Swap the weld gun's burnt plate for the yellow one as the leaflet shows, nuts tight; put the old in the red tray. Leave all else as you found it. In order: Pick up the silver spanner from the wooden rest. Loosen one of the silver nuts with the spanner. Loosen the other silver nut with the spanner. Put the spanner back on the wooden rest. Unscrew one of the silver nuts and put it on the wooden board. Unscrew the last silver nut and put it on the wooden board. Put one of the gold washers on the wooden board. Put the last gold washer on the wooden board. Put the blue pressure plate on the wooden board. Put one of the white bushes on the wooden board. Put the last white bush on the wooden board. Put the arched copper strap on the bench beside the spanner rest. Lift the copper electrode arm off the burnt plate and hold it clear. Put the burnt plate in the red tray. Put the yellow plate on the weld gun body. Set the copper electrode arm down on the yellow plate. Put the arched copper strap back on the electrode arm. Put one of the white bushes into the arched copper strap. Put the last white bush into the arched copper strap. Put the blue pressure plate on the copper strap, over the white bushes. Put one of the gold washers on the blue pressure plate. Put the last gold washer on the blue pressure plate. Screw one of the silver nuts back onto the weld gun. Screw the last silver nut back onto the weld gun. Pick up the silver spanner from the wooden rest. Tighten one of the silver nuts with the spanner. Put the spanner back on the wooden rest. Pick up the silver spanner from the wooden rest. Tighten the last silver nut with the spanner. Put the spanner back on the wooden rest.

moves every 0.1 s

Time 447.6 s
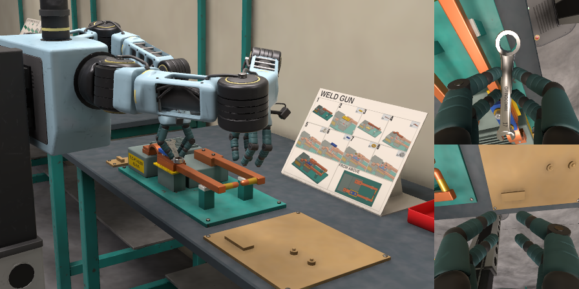C516 R517607585484598492545500411025t519479631i519521632m481520631r481480631e509559515 L474621645500600502404501472011t518514630i519487630m481486631r481513630e418550695

L554498532501440499500e521503483
L554498532501440499500e523505480
L554499532501440499500e524507477
L553499532501441498500e527508473
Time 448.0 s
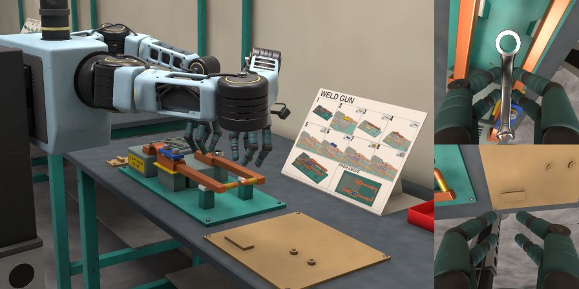C516 R517607585484598492545500411025t519479631i519521632m481520631r481480631e509559515 L493621655498600502444501417011t518514630i519487630m481486631r481513630e425551689

L551500531502444498500
L544503527502455499500
L537506522501469499500
L528509517501482498500
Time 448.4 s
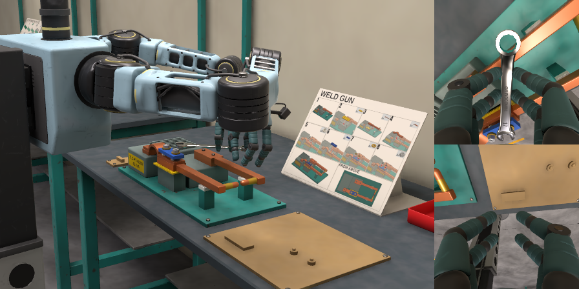C516 R517607585484598492545500411025t519479631i519521632m481520631r481480631e509559515 L508622663497600502489501401011t518514630i519487630m481486631r481513630e434555678

L521509513
L512507508
L505503504501499499500
hold
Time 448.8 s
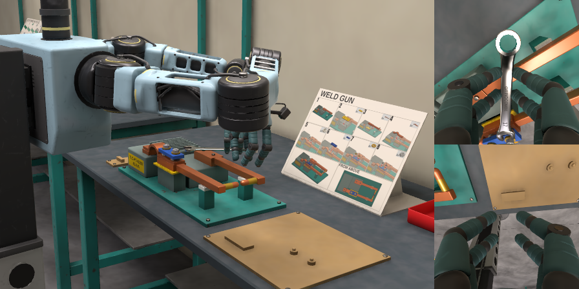C516 R517607585484598492545500411025t519479631i519521632m481520631r481480631e509559515 L513624666498600502494502400011t518514630i519487630m481486631r481513630e438558672

hold
hold
hold
L493500500
L487500499499500500500
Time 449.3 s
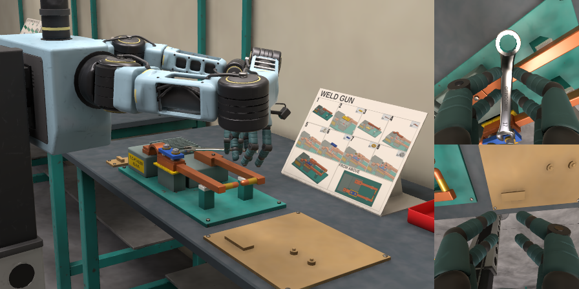C516 R517607585484598492545500411025t519479631i519521632m481520631r481480631e509559515 L512625666498600503494503400011t518514630i519487630m481486631r481513630e437558672

L483500498
L482499497
L484498497499500500500
L486498497
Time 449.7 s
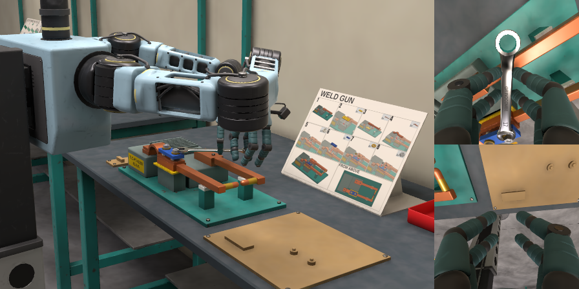C516 R517607585484598492545500411025t519479631i519521632m481520631r481480631e509559515 L507625665499600502494502400011t518514630i519487630m481486631r481513630e434557679

L487499497
L488499497
L491499493500503501500
L493499489500504501500
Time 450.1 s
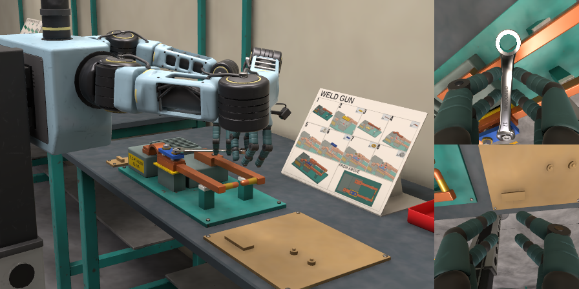C516 R517607585484598492545500411025t519479631i519521632m481520631r481480631e509559515 L505625664498600502493501400011t518514630i519487630m481486631r481513630e432556682

L495499490500504501500
hold
hold
Lt501484493i499525486r499474486
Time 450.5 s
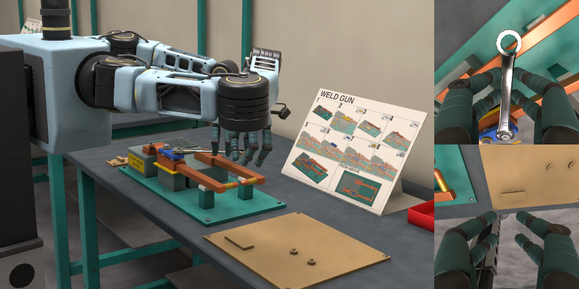C516 R517607585484598492545500411025t519479631i519521632m481520631r481480631e509559515 L504625663498600502490502400011t518514630i519487630m481486631r481513630e432556681

hold
hold
L496498492499502500500
L496498490499503500500t500486494i499527485
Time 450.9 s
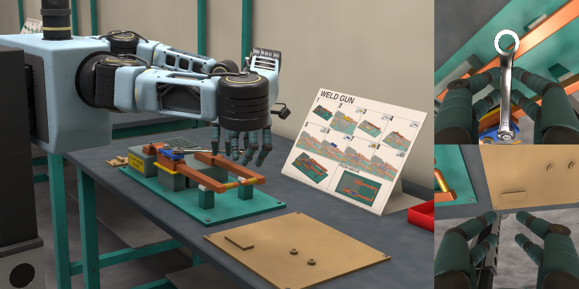C516 R517607585484598492545500411025t519479631i519521632m481520631r481480631e509559514 L504625663498600502490502401011t519513630i519486630m481485631r481512630e432556681

L496498491499503500500
hold
hold
L496499493500502500500
L496499492
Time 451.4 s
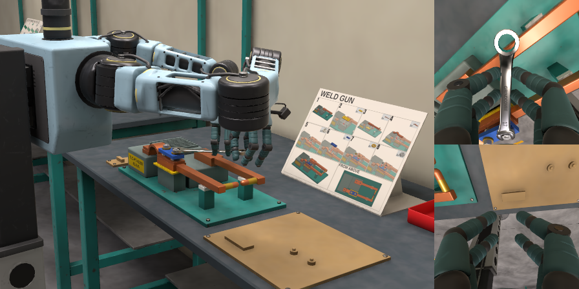C516 R517607585484598492545500411025t519479631i519521632m481520631r481480631e509559514 L504625662498600502488502401011t519513630i519486630m481485631r481512630e432556681

hold
hold
hold
L496498492499501501500
L496498492499502501500
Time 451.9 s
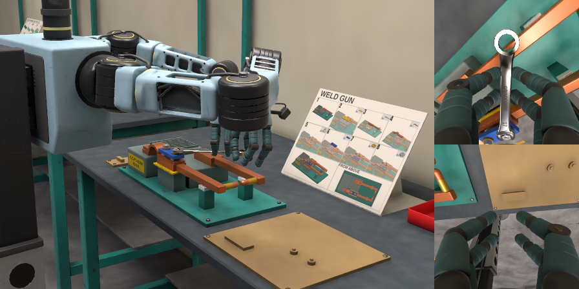C516 R517607585484598492545500411025t519479631i519521632m481520631r481480631e509559514 L504625662498600502486502401011t519513630i519486630m481485631r481512630e432556681

L496499492
hold
Lt499487495m500530483
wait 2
L496498493499501500500
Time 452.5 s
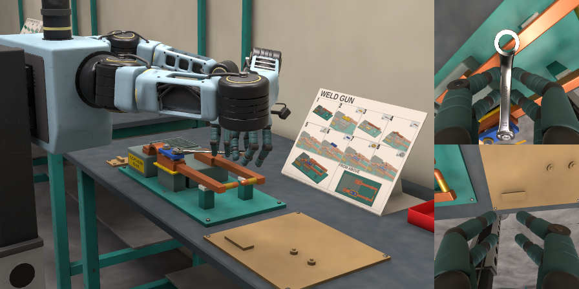C516 R517607585484598492545500411025t519479631i519521632m481520631r481480631e509559514 L504625661498600502485502401011t518513630i519486630m481485631r481512630e432556681

L496498492
L496498492
hold
hold
L496499493500501500500
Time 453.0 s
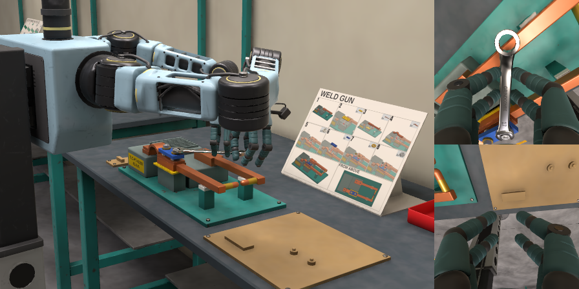C516 R517607585484598492545500411025t519479631i519521632m481520631r481480631e509559514 L504625660498600502484502401011t518513630i519486630m481485631r481512630e432556681

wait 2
Lm500531482r500476487
hold
L496498493499502501500
L496498492
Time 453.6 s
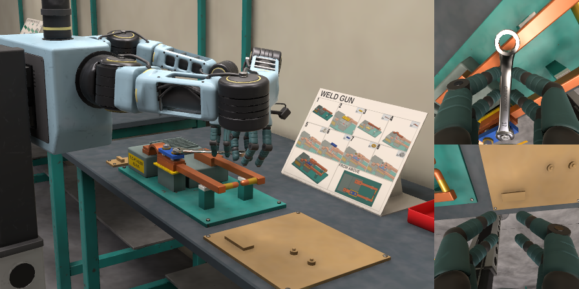C516 R517607585484598492545500411025t519479631i519521632m481520631r481480631e509559514 L504625660498600502483502401011t518513630i519486630m481485631r481512630e432556681

hold
L496499493499501500500
hold
hold
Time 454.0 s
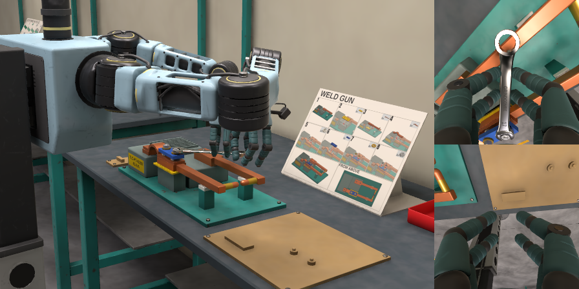C516 R517607585484598492545500411025t519479631i519521632m481520631r481480631e509559514 L504625660498600502482502402011t518513630i519486630m481485631r481512630e432556681

hold
L496498493499502500500
L495498492499503500500
hold
hold
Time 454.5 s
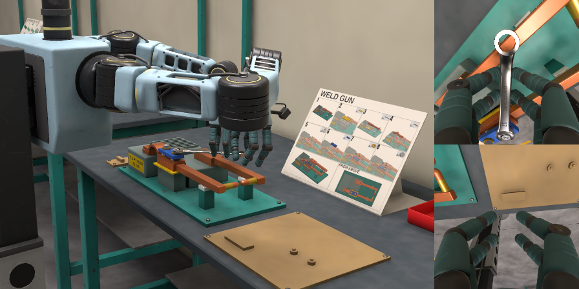C516 R517607585484598492545500411025t519479631i519521632m481520631r481480631e509559514 L504625659499600502480501402011t518513630i519486630m481485631r481512630e432556681

L496499493
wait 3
L495499493500502501500
L495499492500503501500
L495498491
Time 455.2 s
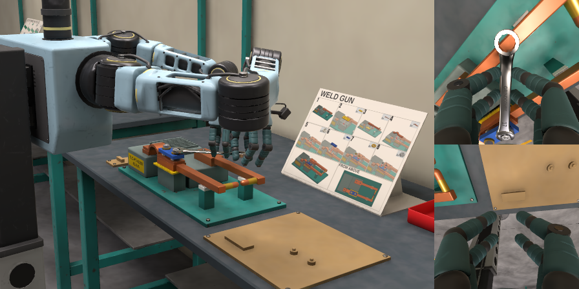C516 R517607585484598492545500411025t519479631i519521632m481520631r481480631e509559514 L504625659498600502478502402011t518513630i519486630m481485631r481512630e432556681

hold
L495498493499501500500
L496499494
hold
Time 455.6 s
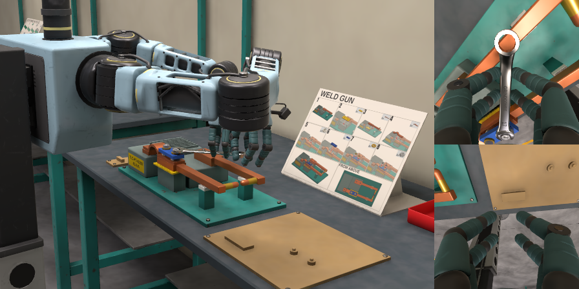C516 R517607585484598492545500411025t519479631i519521632m481520631r481480631e509559514 L503625658498600502477502403011t518513630i519486630m481485631r481512630e432555681

hold
L495498493499502501500
L495499492499503501500
L495499492
L495499492500502500500
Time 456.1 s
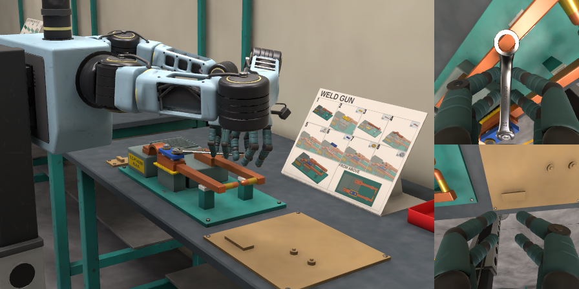C516 R517607585484598492545500411025t519479631i519521632m481520631r481480631e509559514 L503625658498600502475501403011t518512630i519486630m481485631r481512630e432556681

hold
hold
hold
L495498493499502500500
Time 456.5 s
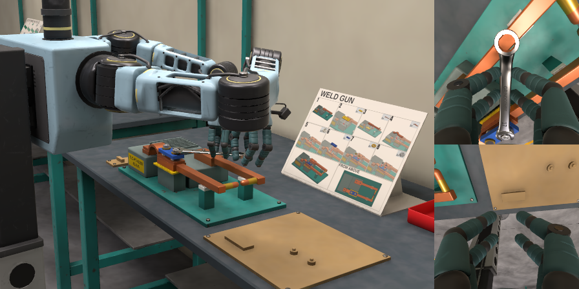C516 R517607585484598492545500411025t519479631i519521632m481520631r481480631e509559514 L503625657499600502474502403011t518512630i519486630m481485631r481512630e432555681

L495498492499503501500
Lt500488495m500532481r500477488
L495499493
hold
hold
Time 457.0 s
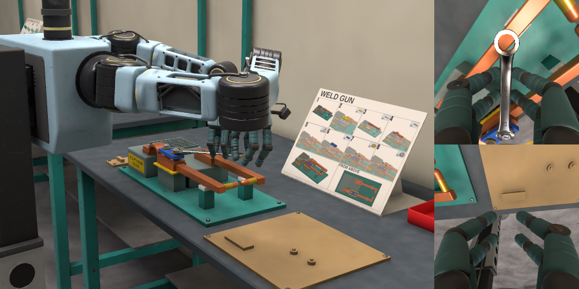C516 R517607585484598492545500411025t519479631i519521632m481520631r481480631e509559514 L503625657498600502472502404011t518513630i519486630m481485631r481512630e432555681

L495499493499502500500
L495498492
hold
hold
L495499494
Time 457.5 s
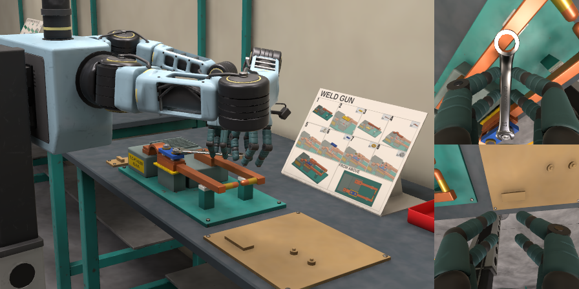C516 R517607585484598492545500411025t519479631i519521632m481520631r481480631e509559514 L503625656499600502470501404011t518513630i519486630m481485631r481512630e432555681

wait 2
L495499493500502500500
L495499492
hold
L495498493499502501500
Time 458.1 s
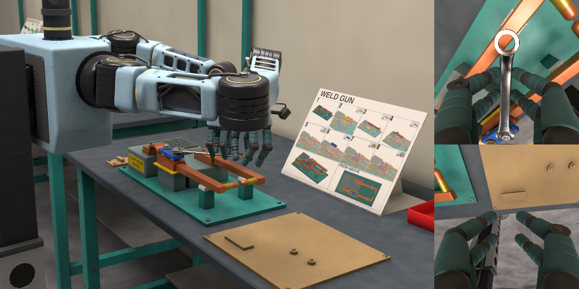C516 R517607585484598492545500411025t519479631i519521632m481520631r481480631e509559514 L503625656499600502469502405011t518513630i519486630m481485631r481512630e432555681

L495498494499501501500
hold
hold
L495499493499501500500
L494499492500502500500
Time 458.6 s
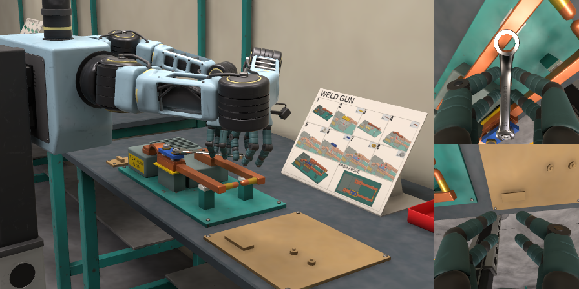C516 R517607585484598492545500411025t519479631i519521632m481520631r481480631e509559514 L503625655498600502468501405011t518513630i519486630m481485631r481512630e432555681

hold
hold
hold
L495499493499501501500
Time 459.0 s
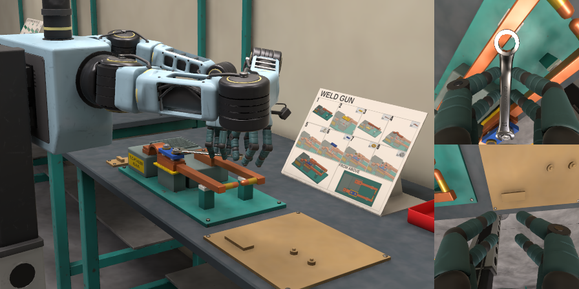C516 R517607585484598492545500411025t519479631i519521632m481520631r481480631e509559514 L503625655499600503467502406011t518513630i519486630m481485631r481512630e432555681

L494499492499502501500
hold
hold
L495498494
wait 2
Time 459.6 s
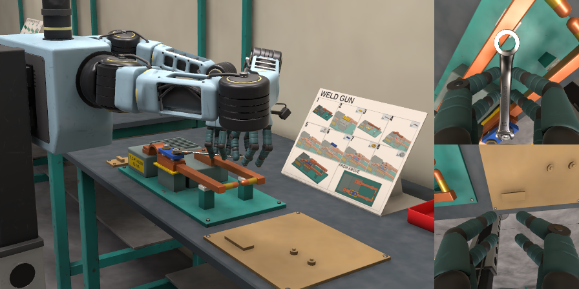C516 R517607585484598492545500411025t519479631i519521632m481520631r481480631e509559514 L502625654498600502465502406011t518513630i519486630m481485631r481512630e432555681

L495499494499502500500
L494499493
hold
hold
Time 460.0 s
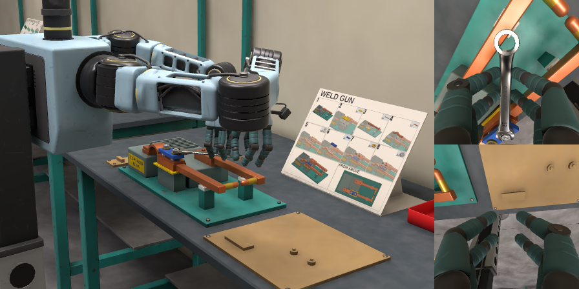C516 R517607585484598492545500411025t519479631i519521632m481520631r481480631e509559514 L502625654499600502464501407011t518512630i519486630m481485631r481512630e432555681

L495499494500501501500
hold
hold
hold
L494498493499501500500
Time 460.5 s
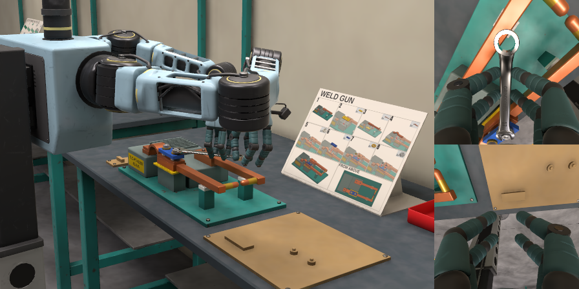C516 R517607585484598492545500411025t519479631i519521632m481520631r481480631e509559514 L502625654498600503464502407011t518512630i519486630m481485631r481512630e432555681

L494498493499502500500m499532480r499478489
hold
hold
hold
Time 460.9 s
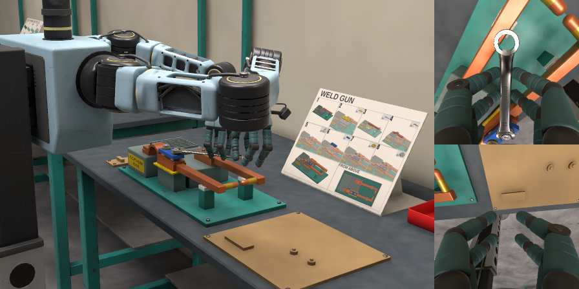C516 R517607585484598492545500411025t519479631i519521632m481520631r481480631e509559514 L502625653499600502462502407011t518512630i519486630m481485631r481512630e432555681

L494499493
L494499493500501501500
L494499493
hold
L494499494499501500500
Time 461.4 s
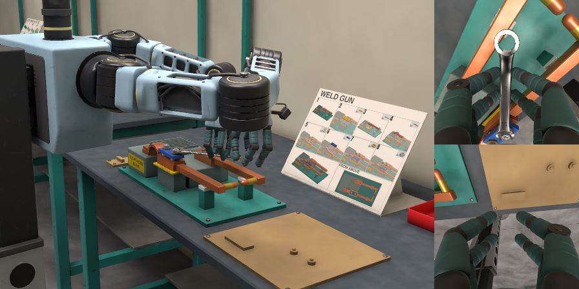C516 R517607585484598492545500411025t519479631i519521632m481520631r481480631e509559514 L502625653498600503462502408011t518512630i519486630m481485631r481512630e432555681

hold
hold
hold
L494499494
L494499493500501501500
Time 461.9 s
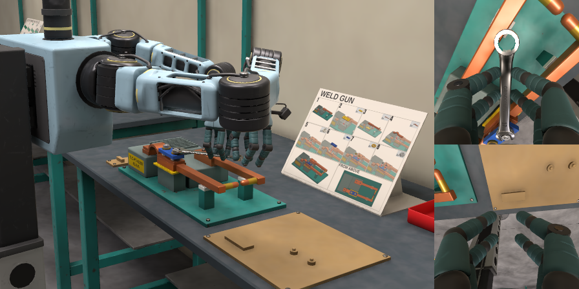C516 R517607585484598492545500411025t519479631i519521632m481520631r481480631e509559514 L502625653499600502461502408011t518512630i519486630m481485631r481512630e432555681

hold
hold
hold
L494498494499501500500
L494498493499502500500
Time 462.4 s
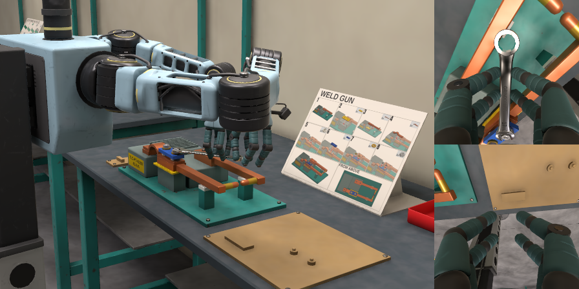C516 R517607585484598492545500411025t519479631i519521632m481520631r481480631e509559514 L502625653499600502460502408011t518512630i519486630m481485631r481512630e432555681

hold
L494499493
hold
hold
L494499494500501501500
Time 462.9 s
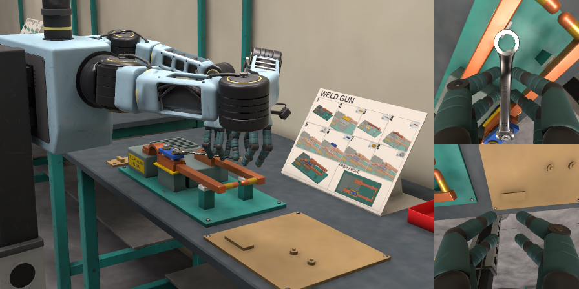C516 R517607585484598492545500411025t519479631i519521632m481520631r481480631e509559514 L501625652499600502459502409011t518512630i519486630m481485631r481512630e432555681

L494499493
hold
L494499493499501501500
hold
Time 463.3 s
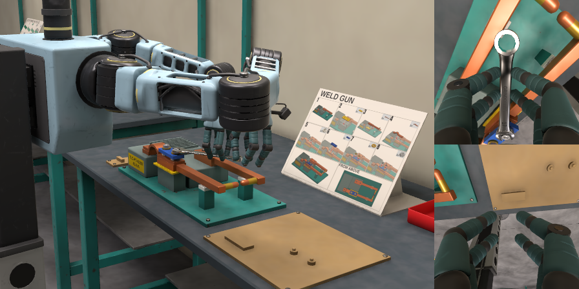C516 R517607585484598492545500411025t519479631i519521632m481520631r481480631e509559514 L501625652499600502458502409011t518512630i519486630m481485631r481512630e432555681

hold
hold
L494498494500501500500
L494498493500502500500t501489495i499529484m499533480r499478489
hold
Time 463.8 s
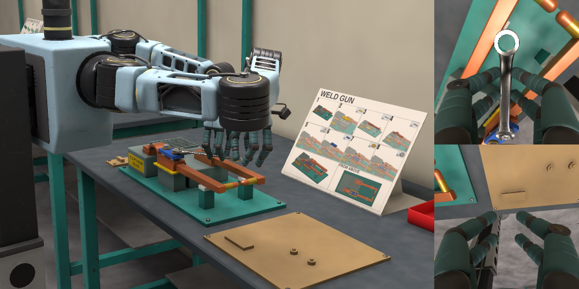C516 R517607585484598492545500411025t519479631i519521632m481520631r481480631e509559514 L501625652499600503457502410011t519512630i519486630m481485631r481512630e432555681

L494499493
L494499494
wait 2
L495499497499499501500
L497499499499498501500
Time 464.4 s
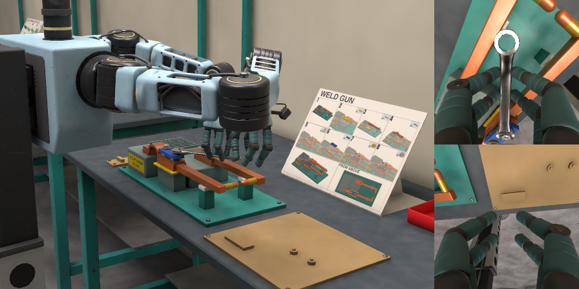C516 R517607585484598492545500411025t519479631i519521632m481520631r481480631e509559514 L501625652499600502457502410011t519513630i519486630m481485631r481512631e432555681

L498499501499497501500
L498499503500497500500
L499499505500497500500
L501499506500497500500
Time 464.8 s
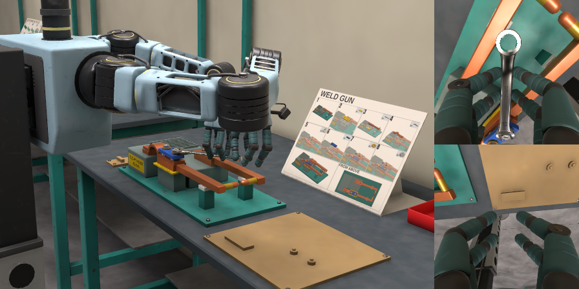C516 R517607585484598492545500411025t519479631i519521632m481520631r481480631e509559514 L502625653499600502460501408011t519514630i519487630m481486630r481513631e432555681

L504499505
L508499502500498500500t499486495i500526485r500475487
L513499500
L516498497
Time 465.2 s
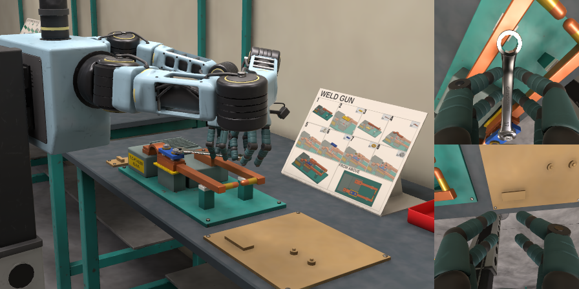C516 R517606585484598492545500411025t519479631i519521632m481520631r481480631e509559515 L504625654498600502462501408011t518515631i519489630m481488630r481515631e434556679

L514492497t500485494i500525486m500529482r500473486
L509485500
L499484517500495500500
L490487536500488500500
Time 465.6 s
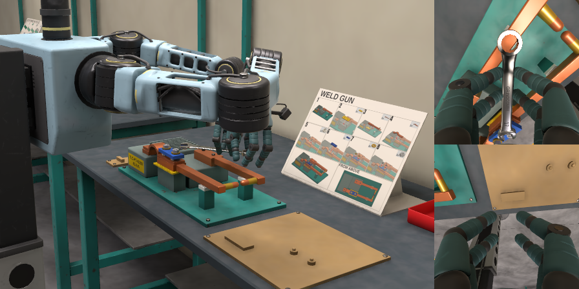C516 R517607584484598492545500411025t519479631i519521632m481520631r481480631e509559515 L508621655498600502464501407011t519516631i519489629m481488630r481515632e435556676

L482492556500473500500
L479496567500459500500t500484493i500524487
L478498573501450500500
L477499574501446500500
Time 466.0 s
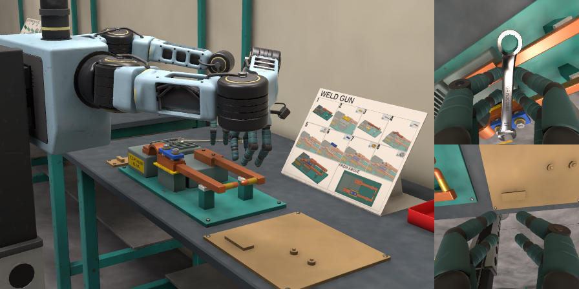C516 R517607585484598492545500411025t519479631i519521632m481520631r481480631e509559515 L502620677498600501509501400011t519515631i519489630m481488630r481515631e428554686

L477499572501446500500
L477500569500448500500e482498518
L480503558500460500500m500528483r500472485e488500512
L484506547500472500500
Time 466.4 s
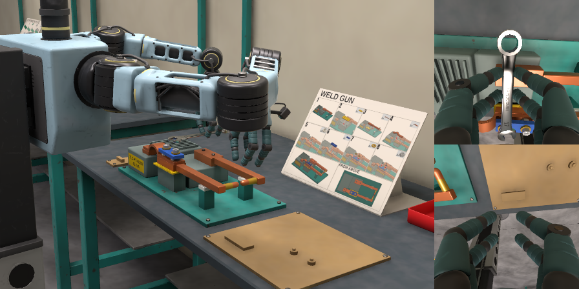C516 R517607585484598492545500411025t519479631i519521632m481520631r481480631e509559515 L495621699498600499559501420011t519515631i519489630m481488630r481515631e421554693

L489510534501485500500
L491511525
L494508515
hold
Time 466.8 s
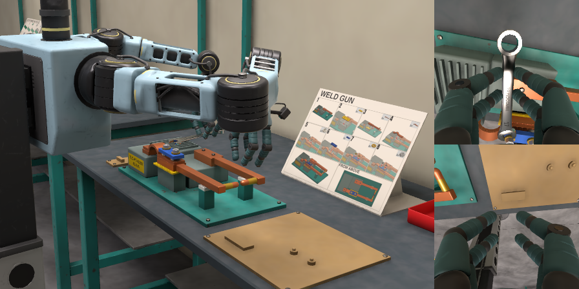C516 R517607585484598492545500411025t519479631i519521632m481520631r481480631e509559515 L493624707498600500567501425011t519515631i519489630m481488630r481515631e419556695

L497501502500500500500
hold
L498499500
Li500523487r500471484
L494496501500499500500
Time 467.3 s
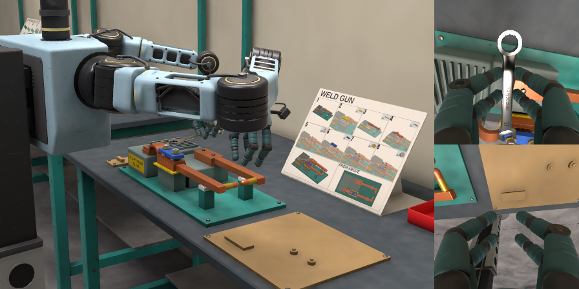C516 R517607585484598492545500411025t519479631i519521632m481520631r481480631e509559515 L493624708498600500567501426011t519515631i519489629m481488630r481515631e419556695

L486490504500497500500
L473486510499487500500
L459486515499471499500
L450489519499455499500
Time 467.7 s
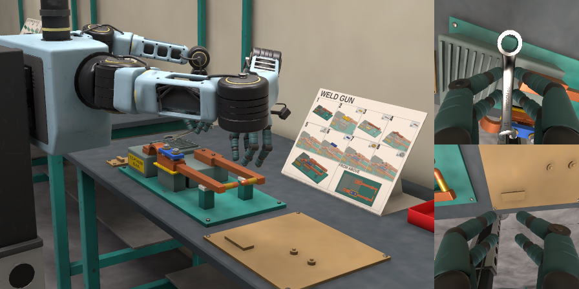C516 R517607585484598492545500411025t519479631i519521632m481520631r481480631e509559515 L484620711499600499580501440011t519515631i519489629m481488630r481515631e411553700

L447494520499445499500
L448496519498440498500
L450499518498438498500t500484493i500523488m500527484
L451499518499438498500
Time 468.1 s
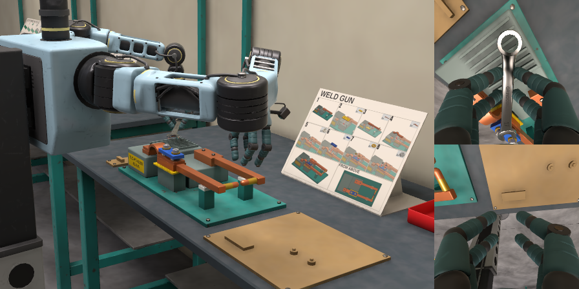C516 R517606585484598492545500411025t519479631i519521632m481520631r481480631e509559515 L468619718503600499600497503011t519515631i519489630m481488630r481515631e393551707

L451499518499438499500
L450499518500438499500e452496504
L450499517500437499500
L451499517501437499500
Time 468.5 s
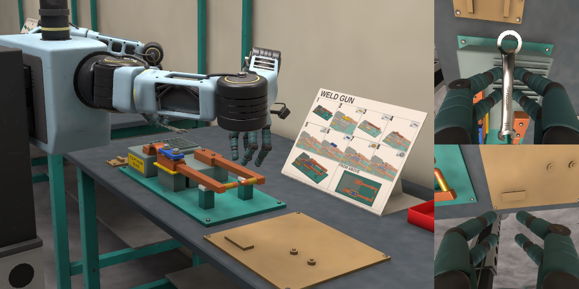C516 R517606585484598492545500411025t519479631i519521632m481520631r481480631e509559515 L452619724505600502574495567011t519515631i519489630m481488630r481515631e377550709

L451499517501437499500
L451499517501438499500
L451499518501438499500
L451502518501438500500
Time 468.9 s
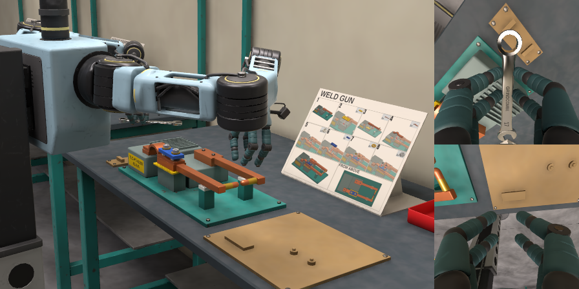C516 R517606585484598492545500411025t519479631i519521632m481520631r481480631e509559515 L436619731503600507512493599011t519515631i519489630m481488630r481515631e362552708

L451508518502437500500
L457522516502444501500
L467542512501457501500e491508497
L479555508501473501500e502508501
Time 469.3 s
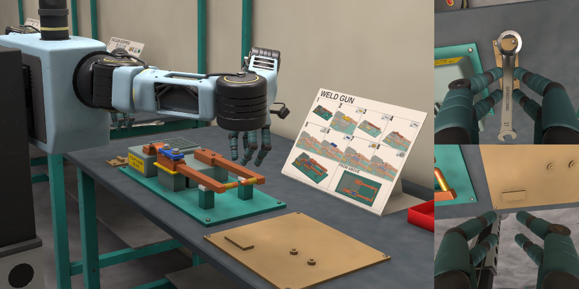C516 R517606585484598492545500411025t519479631i519521632m481520631r481480631e509559515 L423628736498600508454492588011t519515631i519489630m481488630r481515631e354555706

L489559503501486500500i500522489m500527485r500470483e510508504
L495551501
L498540499
L499527499
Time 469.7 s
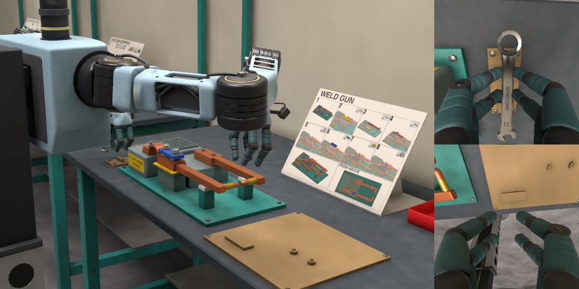C516 R517606585484598492545500411025t519479631i519521632m481520631r481480631e509559515 L421645737497600509446491584011t519515630i519488630m481487630r481515631e357558707

L499514498
hold
hold
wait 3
L500499499
